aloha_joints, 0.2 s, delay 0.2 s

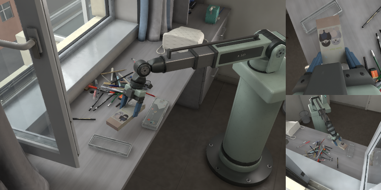R joints -1 92 79 131 15 -68 -33, 846 71 82, 40 24 -89, 53 -85 0, 72. Camera 1115 1065 1059, -25 -72 -65, -95 33 0
[-0.025, 1.606, 0.079, 0.131, 0.254, -1.191, -0.576, 0.77]

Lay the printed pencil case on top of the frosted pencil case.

[0.061, 1.609, 0.065, 0.116, 0.350, -1.272, -0.828, 0.66]
